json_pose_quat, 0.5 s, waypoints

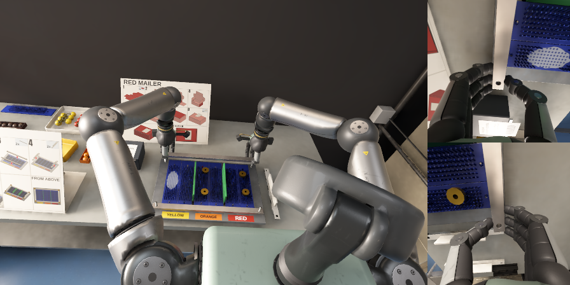R 632 -78 60, 4 -1 -100, 100 1 4, 17, tips 0 -18 144, 23 17 147, 0 17 147, -23 16 147. L 630 303 55, 3 0 -100, -100 -1 -3, 16, tips 0 17 145, 23 -16 147, 0 -17 146, -23 -17 146. Base. Camera -81 181 806, 73 -8 -68, 0 -99 11
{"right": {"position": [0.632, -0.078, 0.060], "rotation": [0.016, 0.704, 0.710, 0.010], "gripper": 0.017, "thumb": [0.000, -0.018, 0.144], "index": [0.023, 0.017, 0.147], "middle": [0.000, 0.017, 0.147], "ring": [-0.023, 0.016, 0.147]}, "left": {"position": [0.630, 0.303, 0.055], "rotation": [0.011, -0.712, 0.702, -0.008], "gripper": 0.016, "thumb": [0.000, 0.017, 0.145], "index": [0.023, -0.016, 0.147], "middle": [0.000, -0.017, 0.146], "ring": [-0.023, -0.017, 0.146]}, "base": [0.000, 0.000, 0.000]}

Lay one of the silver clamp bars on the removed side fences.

{"right": {"position": [0.617, -0.156, 0.089], "rotation": [0.014, 0.703, 0.711, 0.010], "gripper": 0.002, "thumb": [0.000, 0.000, 0.137], "index": [0.023, 0.007, 0.143], "middle": [0.000, 0.007, 0.143], "ring": [-0.023, 0.007, 0.143]}, "left": {"position": [0.616, 0.224, 0.080], "rotation": [0.009, -0.712, 0.702, -0.010], "gripper": 0.002, "thumb": [0.000, 0.000, 0.136], "index": [0.023, -0.006, 0.143], "middle": [0.000, -0.006, 0.143], "ring": [-0.023, -0.007, 0.143]}}
